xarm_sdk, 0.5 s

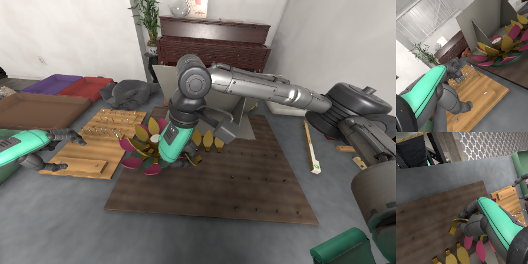R 366 -81 124, 14 -42 -89, -23 87 -45, 0, tips 14 40 124, 23 51 126, 5 53 125, -10 43 56, -22 42 51. L 491 239 96, 33 -26 -91, -71 57 -42, 58, tips 15 -10 124, 24 -84 125, 6 -83 126, -10 -41 66, -21 -39 60. Base. Camera 172 -26 430, 67 -25 -70, -29 -95 6
right.set_servo_cartesian([365.6, -81.3, 123.5, -153.5, 1.5, -164.5])
right.set_gripper_position(0)
right.move_thumb(13.8, 39.6, 124.0)
right.move_index(23.3, 51.2, 125.9)
right.move_middle(5.3, 52.9, 124.9)
right.move_ring(-10.0, 43.1, 56.0)
right.move_little(-21.9, 42.1, 50.7)
left.set_servo_cartesian([490.8, 239.4, 96.0, -155.1, 0.1, -128.7])
left.set_gripper_position(518)
left.move_thumb(15.5, -10.1, 124.2)
left.move_index(23.5, -83.7, 125.5)
left.move_middle(6.1, -83.4, 125.5)
left.move_ring(-10.0, -40.6, 66.0)
left.move_little(-21.1, -39.0, 59.9)
base.move(0.0, 0.0, 0.0)

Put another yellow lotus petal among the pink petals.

right.set_servo_cartesian([363.8, -67.7, 135.5, -153.6, 1.5, -148.2])
right.move_thumb(20.8, 73.6, 105.9)
right.move_index(18.3, 31.1, 116.0)
right.move_middle(4.9, 36.2, 115.0)
right.move_ring(-10.1, 43.4, 56.0)
right.move_little(-21.6, 42.2, 50.7)
left.set_servo_cartesian([490.7, 239.3, 96.1, -155.1, 0.1, -128.7])
left.set_gripper_position(521)
left.move_thumb(15.8, -10.2, 124.3)
left.move_index(23.5, -84.6, 125.5)
left.move_middle(6.1, -83.6, 125.5)
left.move_ring(-10.0, -40.9, 65.9)
left.move_little(-21.6, -39.6, 59.2)
base.move(0.1, 0.0, 0.0)
